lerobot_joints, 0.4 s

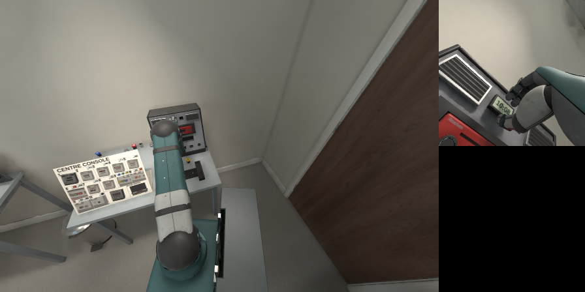R joints 72 59 93 -81 0, 306 -701 323, 30 -91 -30, 9 -28 96, 28, tips 16 24 124, 21 68 125, 4 66 126. Torso joints 707. Base. Head -86 45. Camera -55 91 902, 4 -71 -70, -100 -6 0
{"j1.pos": 71.8, "j2.pos": 59.2, "j3.pos": 92.5, "j4.pos": -81.5, "j5.pos": -0.1, "grip.pos": 29, "thumb_x.pos": 15.5, "thumb_y.pos": 24.1, "thumb_z.pos": 124.1, "index_x.pos": 20.7, "index_y.pos": 68.5, "index_z.pos": 125.2, "middle_x.pos": 3.9, "middle_y.pos": 65.8, "middle_z.pos": 125.6, "t1.pos": 706.9, "forward.pos": 0.0, "left.pos": 0.0, "turn_left.pos": 0.0, "pan.pos": -86.5, "tilt.pos": 44.5}

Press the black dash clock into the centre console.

{"j1.pos": 71.8, "j2.pos": 61.1, "j3.pos": 88.9, "j4.pos": -79.7, "j5.pos": -0.1, "grip.pos": 17, "thumb_x.pos": 15.6, "thumb_y.pos": 29.3, "thumb_z.pos": 124.2, "index_x.pos": 20.6, "index_y.pos": 62.1, "index_z.pos": 125.2, "middle_x.pos": 3.9, "middle_y.pos": 56.8, "middle_z.pos": 125.1, "t1.pos": 706.9, "forward.pos": -0.1, "left.pos": 0.0, "turn_left.pos": 0.0, "pan.pos": -86.4, "tilt.pos": 44.5}
